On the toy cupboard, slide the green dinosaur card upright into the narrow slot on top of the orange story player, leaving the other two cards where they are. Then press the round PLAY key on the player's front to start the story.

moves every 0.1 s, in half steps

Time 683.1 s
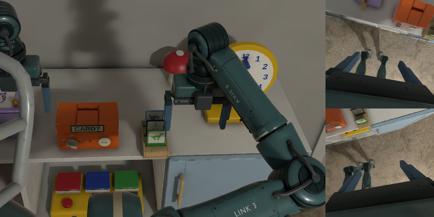C542 R525667420497600501599503511110e563645364 L430665426503600499600497507110e363625392

R500500500500500500495
R493508516502500500500
R482522538506500501491
R471538564508500501500
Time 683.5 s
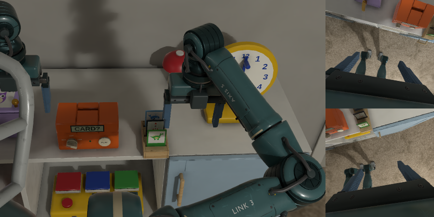C542 R522670426497600504599503511098e561646366 L430665426503600499600498507110e363625392

R461548586512500500490
R455556602514500501500
R455564610517500503490
R457572609516500501500
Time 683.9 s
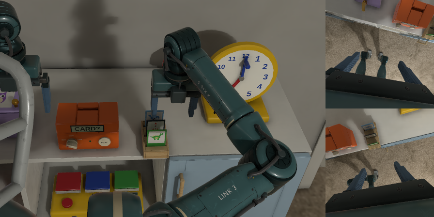C542 R513683448495599514599503511079e553651378 L430665426503600499600498507110e363625392

R459580601516500501500
R466586581516500501500
R479588555516500501500
R489578528513500502500
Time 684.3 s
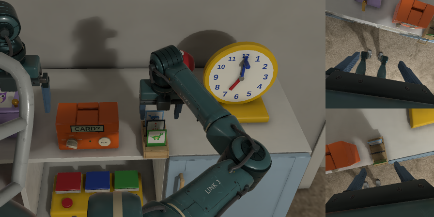C542 R507702463495597524599502512079e545658386 L430665426503600499600498507110e363625392

R494562513508500501503
R499538504
R500516502502500500497
hold
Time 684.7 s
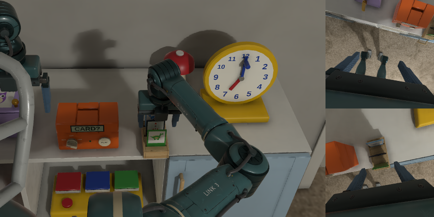C542 R506709464495596526599502512077e544661385 L430665426503600499600498507110e363625392

hold
hold
hold
R500518500500502502500
R498536500
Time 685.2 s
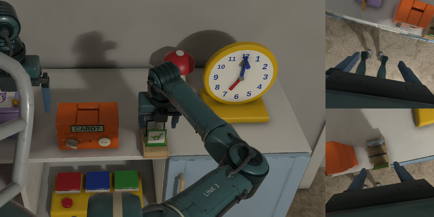C542 R506711464494596527599503511077e544662385 L430665426503600499600497507110e363625392

R498548500500502500500
R498548500
R498540500
R498528500
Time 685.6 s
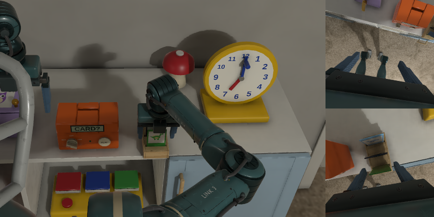C542 R506721464495596527599503510077e543666384 L430665426503600499600498507110e363625392

R500514500
hold
hold
R500500500500500500460
R500500500500500500460
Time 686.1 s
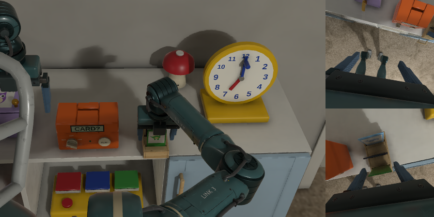C542 R506722464495596527599503510075e543666384 L430665426503600499600498507110e363625392

R500500500500500500460
R500500500500500500460
R500500500500500500460
R500500500500500500490
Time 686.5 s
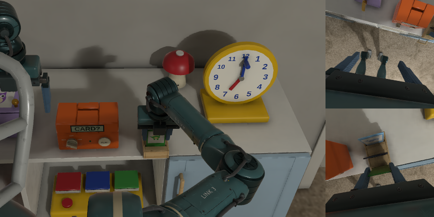C542 R506722464495596527599503510053e543666384 L430665426503600499600498507110e363625392

R500500500500500500490
R500500500500500500490
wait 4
R500480500
R498458500
R498438500
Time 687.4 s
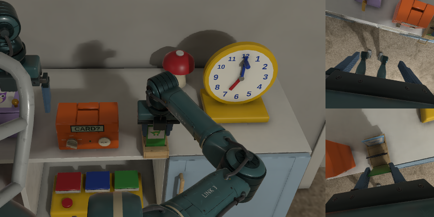C542 R506716464495596527599503510053e544665384 L430665426503600499600498507110e363625392

R498424500
R496410503
R487404506
R462414513
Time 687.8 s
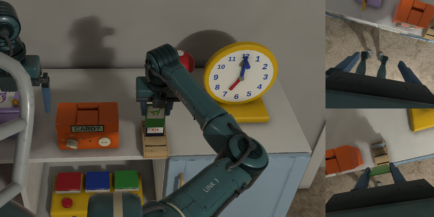C542 R503696465495596527599503510053e543658387 L430665426503600499600498507110e363625392

R438434519
R421464524
R411488526
R405496525
